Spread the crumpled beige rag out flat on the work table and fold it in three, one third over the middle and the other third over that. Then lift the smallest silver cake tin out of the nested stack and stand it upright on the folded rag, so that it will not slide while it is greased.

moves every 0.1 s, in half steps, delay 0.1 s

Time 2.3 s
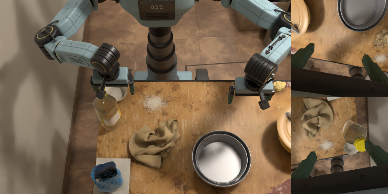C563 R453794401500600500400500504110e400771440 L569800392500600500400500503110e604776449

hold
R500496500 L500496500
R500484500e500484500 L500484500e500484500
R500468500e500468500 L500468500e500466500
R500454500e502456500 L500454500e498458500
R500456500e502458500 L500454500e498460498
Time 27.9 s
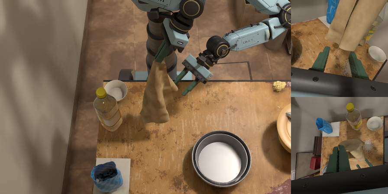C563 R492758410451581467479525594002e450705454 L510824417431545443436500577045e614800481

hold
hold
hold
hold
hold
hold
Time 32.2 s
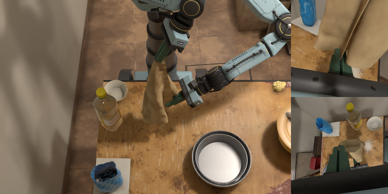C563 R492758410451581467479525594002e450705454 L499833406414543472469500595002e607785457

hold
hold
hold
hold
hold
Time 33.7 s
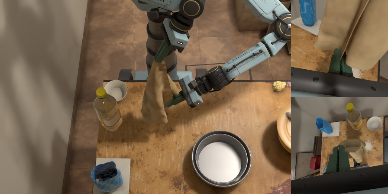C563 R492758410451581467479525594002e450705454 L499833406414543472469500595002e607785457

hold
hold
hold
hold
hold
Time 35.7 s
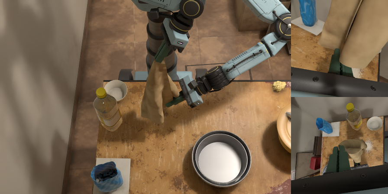C563 R492758410451581467479525594002e450705454 L499833406414543472469500595002e607785457

hold
hold
hold
hold
hold
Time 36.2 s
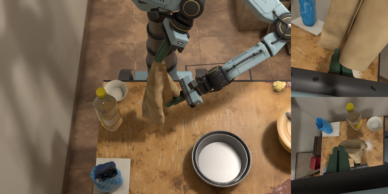C563 R492758410451581467479525594002e450705454 L499833406414543472469500595002e607785457

hold
hold
hold
hold
hold
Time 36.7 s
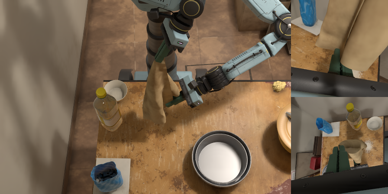C563 R492758410451581467479525594002e450705454 L499833406414543472469500595002e607785457

hold
hold
hold
hold
hold
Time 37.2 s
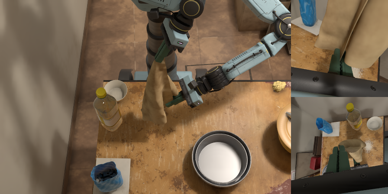C563 R492758410451581467479525594002e450705454 L499833406414543472469500595002e607785457

hold
hold
hold
hold
hold
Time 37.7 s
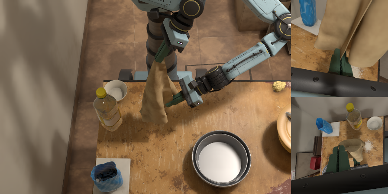C563 R492758410451581467479525594002e450705454 L499833406414543472469500595002e607785457

hold
hold
hold
hold
hold
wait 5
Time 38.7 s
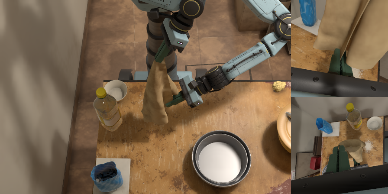C563 R492758410451581467479525594002e450705454 L499833406414543472469500595002e607785457

hold
hold
hold
hold
hold
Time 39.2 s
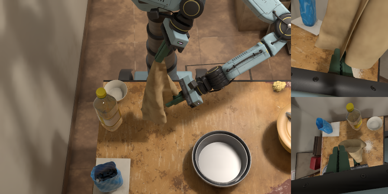C563 R492758410451581467479525594002e450705454 L499833406414543472469500595002e607785457

hold
hold
hold
hold
hold
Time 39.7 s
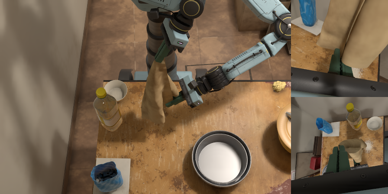C563 R492758410451581467479525594002e450705454 L499833406414543472469500595002e607785457

hold
hold
hold
hold
hold
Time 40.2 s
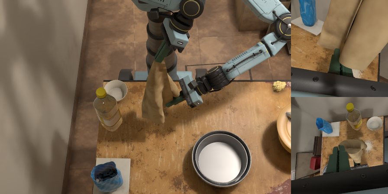C563 R492758410451581467479525594002e450705454 L499833406414543472469500595002e607785457

hold
R488508504506486497500 L535486505500502486500
R477516508511470492500 L570470507502504473500
R471518511513464490500 L580462510503506467500
R472520513513464492500 L579462512503506467500
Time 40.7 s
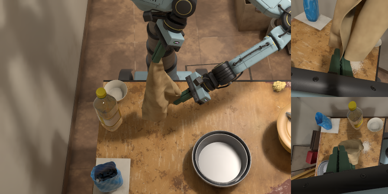C563 R488760411461585464463521590002e439704453 L511828408421556475472503596002e613774460

R472524513513464494500 L577458512503506465500
R474526514513462494500 L575454515502508461500
R474528516515460494500 L570448517502508459500e519446519
R473532518515458496500 L564444520501508457500e514446514
R475534518515456496500e463514498 L562440523501508455500e505448505
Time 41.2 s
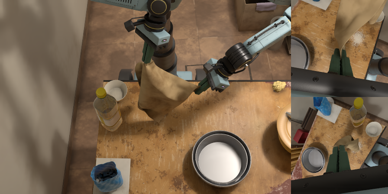C563 R481768415480591465433513573002e420707450 L530814412444581481480510598002e620760467

R475538520517454495500e437530498 L559438525503508453500
R475536524518452497500 L551436528503508453500
R476538526518452499500 L541436530505510453500
R483538531520450501500 L532436534507510452500
R485540537523448503500 L524438537509510454500
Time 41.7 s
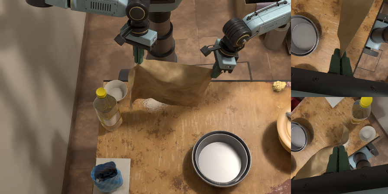C563 R475777421494596474409506541002e407715449 L542799419478596486492512599002e619750465

R486540539523446503500 L518440538509512456500e460444464
R485536537523450503500 L512444537510510458500e458442466
R492522524514470502500 L506464523506506473500
L503486508
hold
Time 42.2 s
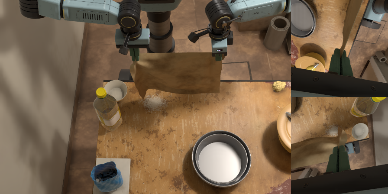C563 R472786429500599490400500503002e399724447 L545786427509599494503506600002e610737457

hold
R496500499500498500500
L498500500
hold
hold
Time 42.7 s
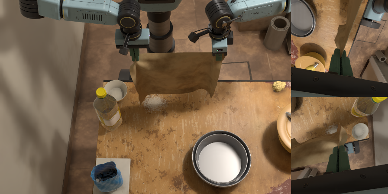C563 R472786429500599490400501503002e399724447 L546786427509599494503506600002e610737457

hold
hold
hold
R500500500
hold
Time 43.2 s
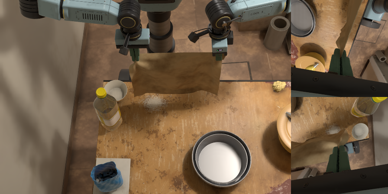C563 R472786429500599490400501503002e399724447 L546786427509599494503506600002e610737457

hold
hold
hold
hold
hold
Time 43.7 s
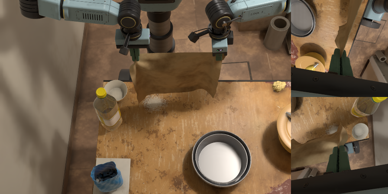C563 R472786429500599490400501503002e399724447 L546786427509599494503506600002e610737457

hold
hold
hold
hold
hold
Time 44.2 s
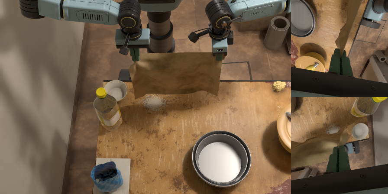C563 R472786429500599490400501503002e399724447 L546786427509599494503506600002e610737457

hold
hold
hold
hold
hold
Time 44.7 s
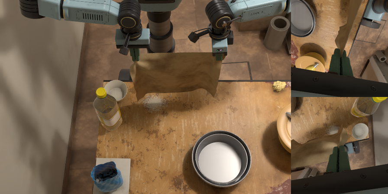C563 R472786429500599490400501503002e399724447 L546786427509599494503506600002e610737457

hold
hold
hold
hold
hold
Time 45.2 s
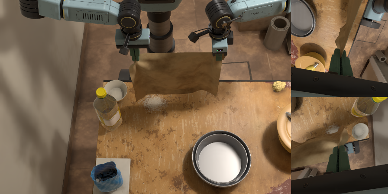C563 R472786429500599490400501503002e399724447 L546786427509599494503506600002e610737457

hold
hold
hold
hold
hold
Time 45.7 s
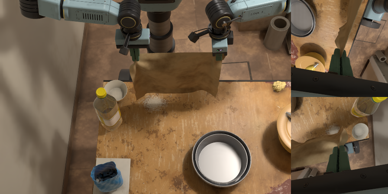C563 R472786429500599490400501503002e399724447 L546786427509599494503506600002e610737457

hold
hold
hold
hold
hold
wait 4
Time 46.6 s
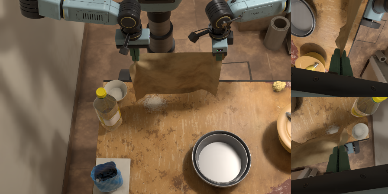C563 R472786429500599490400501503002e399724447 L546786427509599494503506600002e610737457

hold
hold
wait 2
R501504534516512500500 L503506534515492496500
R503506568530526499500 L506512566529484493500
R504506578537530502500e504502497 L506512578533480491500
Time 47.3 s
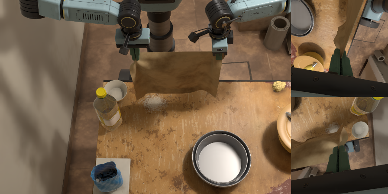C563 R472786434500600497400501510002e399725447 L546787432511599502499499600002e610737457

R504506578537530502500e506502497 L504512580535478490500
R504506578537530504500e503506495 L506512578535480489500
R504504578537528506500 L506512578534480487500
R504504578538528508500 L504510578532480485500
R506508574536526509500 L503514572530482485500e495506493
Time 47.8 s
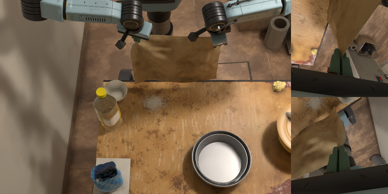C563 R473788456500595531407489535002e400727445 L547790454517592535478469593002e609739455

R502532554525520506500 L502536552523488490500e497514492
R501558530513512504500 L503560530513492494500
R500578512505506503500e507536483 L500580512504496497500
R500590502498504502500e511538482 L500590502498500500500
R500594498496502501500e511542482 L500594498494500501500
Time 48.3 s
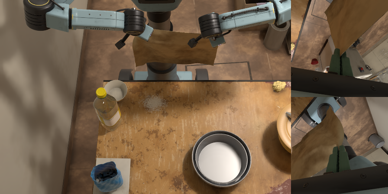C563 R474799466501589546413478544002e401734442 L547802464520585549468459585002e608744453

R500596498496500501500e513542482 L498596498494500501500
R499596496496502501500e516546483 L498596498494500501500
R499594496494502501500e516548485 L500594498
R500594498e520550487 L500594498496500501500
R499592496494502501500e520550489 L497592496494502499500
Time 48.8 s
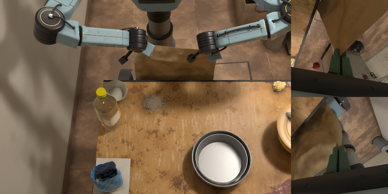C563 R474829466500590543414478546002e407749437 L548832464520587545468462587002e605760449

R498584486492502501500e519544491 L498584486492502501500
R497574470490502502500e519536493 L498574472492502503500
R499562454486502504500e521524493 L497562456490502504500
R499552441483504507500 L497550442488504504500
R500540433481504509500 L498540434486504504500
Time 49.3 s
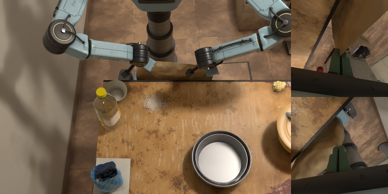C563 R474850458498594535416480550002e412758435 L547852456520590538470468590002e600769446

R499534429480504511500 L498534434485504504500
R501526427476506512500 L498526436483504505500
R499520427474508512500 L498520436483504507500
R498514425472508513500 L498516436483502507500e497494496
R500512423472508515500 L500512437483502507500
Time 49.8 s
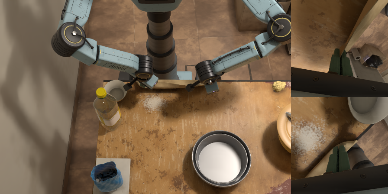C563 R473858438489598514421483559002e421758433 L547861438517595524475480595002e598770444

R502510425472510515500e532508497 L500510437483504505500e500500500
R503510427472510513500e526516498 L500510437483504505500e498500498
R501510429473510510500 L499510441481504505500e495500497
R501510429475510510500 L499508443481504505500e498500498
R503508431477510510500e524526500 L502508445481502505500
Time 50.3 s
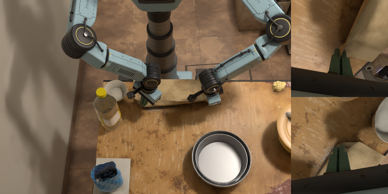C563 R474861418478597491429490569002e429761432 L547864421513599507479495598002e597770444

R504506435479510509500e520536501 L502508447481502505500
R502508437481512509500e531528501 L500506449480504503500
R504508437483512509500 L500504451480504503500
R504506437483512507500 L501504453480502503500
R505506441483512507500 L501506455480502503500
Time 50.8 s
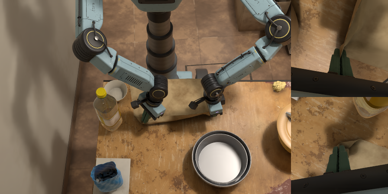C563 R475863400467592477437497578002e438768433 L548865407509599489482512598002e597771444

R504506445483510505500e529530506 L501504455480504503500
R504508451483508505500e522534509 L502504459480504503500
R503508455484508502500e522530509 L500504464482504503500
R502506459486510500500 L501504467484504502500
R502508463488508498500e519526507 L501504467484504502500
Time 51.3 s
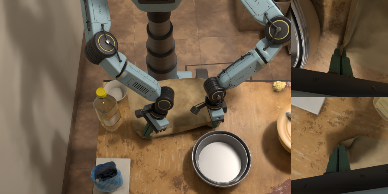C563 R476865386461586467445507584002e445776435 L548867396506596472485529595002e597773444

R503508467488506500500e514530510 L502502471484504502500
R501504480492504499500e505522507 L501500482
Re500508502
R500500498
L500502502498500500500
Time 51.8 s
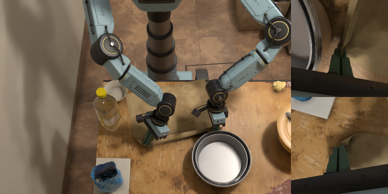C563 R476866380460584463449513585002e446780437 L548867391505593464486536592002e597774444

hold
hold
hold
R504496501493516491500 L500500500500500498514
R510492500485530482500 L500498500
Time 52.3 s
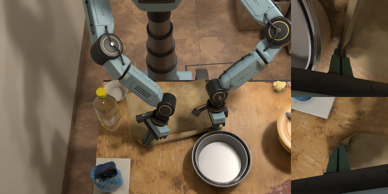C563 R476866380460584463451514586002e446780437 L548867391505593463486537592002e597774445

R514492500484534478500
R514492500484534478500 L500496500
R512492502485536480500 L509490503
R512492502485536482500 L517482507
R514496502485536484500 L522476511
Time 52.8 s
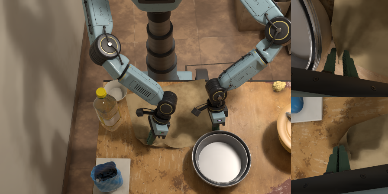C563 R480864380464586463486534593002e445780436 L550866392505593463487537592016e599773446

R514496502485534484514 L522474511
R510496500488526490511 L520468511
R506498499493516493500 L516460512500500500520
R499498492 L508460511502500500500
R489496483 L502462510504500499500e511476506
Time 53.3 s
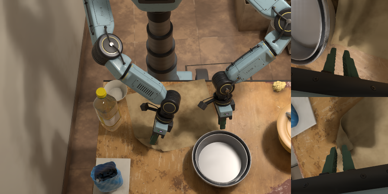C563 R482863380464586463512544589013e447781437 L555857395505593463487537592031e606767450

R484494474 L498468510506500499500e504472499
R481494469 L495472509506500501500e502480500
R479490467 L495476507506500501500e502484500
R482484473500498502523 L495476507506500501500e500484498
R487468484503492504500 L493480505e500494500
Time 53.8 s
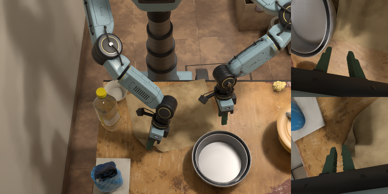C563 R477861373464586463512544589013e446780436 L554848397504595468486532594036e607762450

R497450492505488505500 L494484503502500500500e502494502
R500440500505486505500 L495490505
R503446504507486505500 L494492503
R500464500505492503500
L498498500
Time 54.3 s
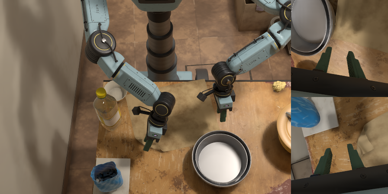C563 R477847371465586463500540592036e442771434 L552845398504595469486531594036e607760450

R500500500500500502500
hold
R503504506498502498500
R517518530492518489500
R531532556485536480500
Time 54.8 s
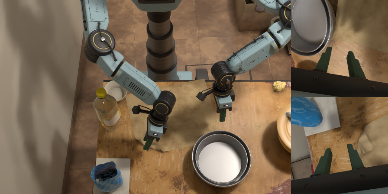C563 R477848372465586462502541591036e441772434 L552844398504595469486531594036e607760450

R538536565482542476500
R534538560484540478500
R523540543487532482500
R514542526490524487500
R506542511493516493500
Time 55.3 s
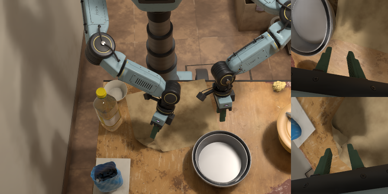C563 R485857386468586462538549579036e441777435 L552844398504595469486531594036e607760450

R498540500497510494500
R487526484498504498500
R482510473
R481502469
R479500467
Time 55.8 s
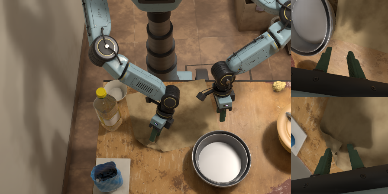C563 R483865384467586461546550573036e443783437 L552844398504595469486531594036e607760450

R477500467
R477498467498500500500
R478498465
R478498465498500500500
R479498467496500501500
